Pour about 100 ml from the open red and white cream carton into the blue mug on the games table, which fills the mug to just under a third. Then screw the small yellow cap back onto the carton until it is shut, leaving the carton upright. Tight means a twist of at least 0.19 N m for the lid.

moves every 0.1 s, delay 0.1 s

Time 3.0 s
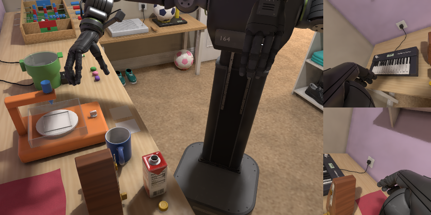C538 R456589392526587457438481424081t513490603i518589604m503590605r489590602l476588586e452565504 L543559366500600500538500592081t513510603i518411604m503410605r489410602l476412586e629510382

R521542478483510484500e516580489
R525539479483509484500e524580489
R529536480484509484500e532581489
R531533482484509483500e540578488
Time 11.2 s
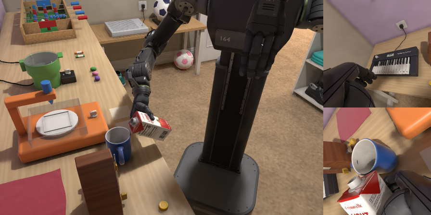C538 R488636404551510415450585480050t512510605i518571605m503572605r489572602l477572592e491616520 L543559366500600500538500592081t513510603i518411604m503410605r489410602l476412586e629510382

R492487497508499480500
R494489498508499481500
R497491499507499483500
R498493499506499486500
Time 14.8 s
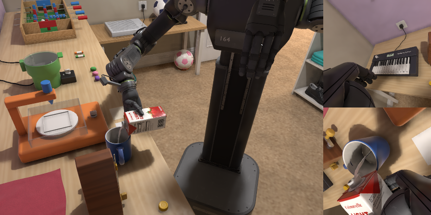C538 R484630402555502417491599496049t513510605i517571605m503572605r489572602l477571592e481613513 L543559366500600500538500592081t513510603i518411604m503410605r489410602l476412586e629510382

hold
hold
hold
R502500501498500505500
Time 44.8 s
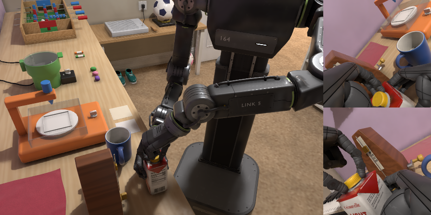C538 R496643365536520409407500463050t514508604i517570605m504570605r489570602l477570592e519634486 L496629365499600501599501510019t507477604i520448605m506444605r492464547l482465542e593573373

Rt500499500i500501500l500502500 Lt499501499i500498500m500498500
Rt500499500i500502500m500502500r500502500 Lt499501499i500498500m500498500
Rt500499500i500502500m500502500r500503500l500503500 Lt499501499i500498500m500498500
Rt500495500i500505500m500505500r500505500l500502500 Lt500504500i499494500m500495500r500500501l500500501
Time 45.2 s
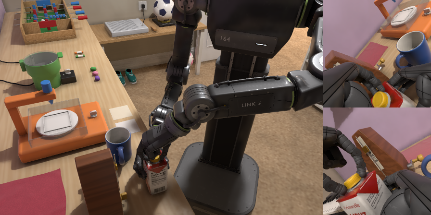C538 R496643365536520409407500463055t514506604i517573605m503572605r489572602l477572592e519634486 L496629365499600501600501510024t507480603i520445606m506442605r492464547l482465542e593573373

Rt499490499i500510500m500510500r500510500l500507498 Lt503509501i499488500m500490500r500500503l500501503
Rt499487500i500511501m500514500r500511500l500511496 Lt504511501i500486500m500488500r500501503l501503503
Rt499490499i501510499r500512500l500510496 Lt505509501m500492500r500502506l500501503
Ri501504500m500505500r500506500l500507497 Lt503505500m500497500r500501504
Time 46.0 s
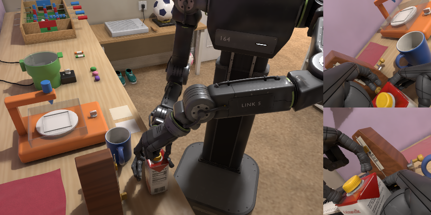C538 R496643365536520409407500463081t513492604i518587605m503587606r489587602l477585587e519634486 L496628365499600501600501510049t512491604i520430606m506430605r492466554l482467547e593573373

L502471500l500500501
R501498501 L504461500r500500501l500500501
R500492504 L507453499l500500501
R498483508 L510451498l501500501
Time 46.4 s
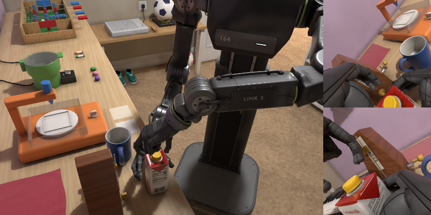C538 R496643365536520409407500463081t513492604i518586605m503587606r489587602l477586587e519634487 L496620364499600501600501510049t512491604i520430606m506430605r492466555l482467549e594568371

R495471515 L511454497
R493461522 L511460497500500499500
R492457530 L509467498l500500501
R493458537 L508475498
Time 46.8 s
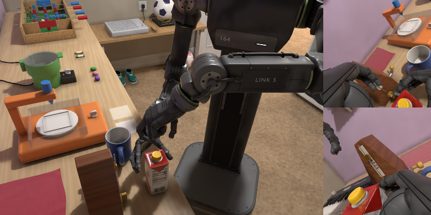C538 R494635370536521409407500463081t513492604i518586605m503587606r489587602l477586587e515633492 L499606363499600501600501510049t512491604i520430606m506430605r492466556l482467549e597562369

R497465540 L505484499
R500473539 L503491500
R502481533
R503486526
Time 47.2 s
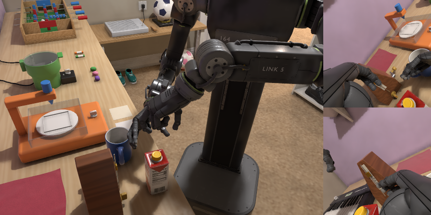C538 R493624382536521409407500463081t513492604i518586605m503587606r489587602l477586587e512630504 L501601363500600501600500510049t512491604i520430606m506430605r492466556l482467550e598560369

R502491517e496494516
hold
R501498504
hold
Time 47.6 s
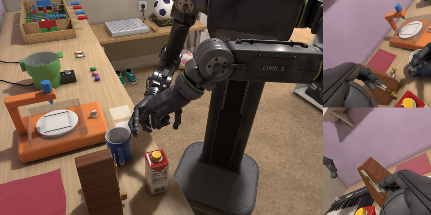C538 R493621387536521409407500463081t513492604i518586605m503587606r489587602l477586587e511629508 L501601363500600501600500510049t512491604i520430606m506430605r492466556l482467550e598560369

hold
hold
hold
hold
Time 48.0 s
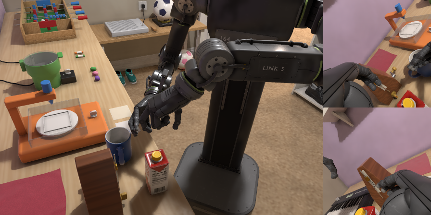C538 R493621387536520409407500463081t513492604i518586605m503587606r489587602l477586587e511629508 L500601363500600501600500510049t512491604i520430606m506430605r492466556l482467550e598560369

hold
hold
hold
hold
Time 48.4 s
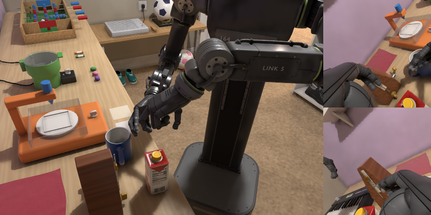C538 R493621387536520409407500463081t513492604i518586605m503587606r489587602l477586587e511629508 L500601363500600501600500510049t512491604i520430606m506430605r492466556l482467550e598560369

hold
hold
hold
hold
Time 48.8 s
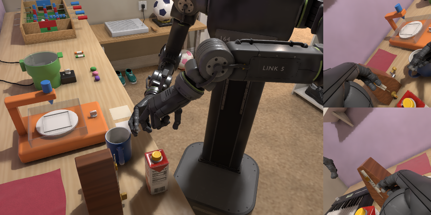C538 R493621387536520409407500463081t513492604i518586605m503587606r489587602l477586587e511629508 L500601363500600501600500510049t512491604i520430606m506430605r492466556l482467550e598560369

hold
hold
hold
hold
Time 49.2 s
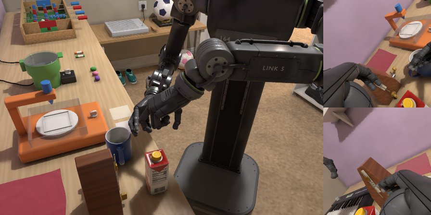C538 R493621387536520409407500463081t513492604i518586605m503587606r489587602l477586587e511629508 L500601363500600501600500510049t512491604i520430606m506430605r492466556l482467550e598560369

done
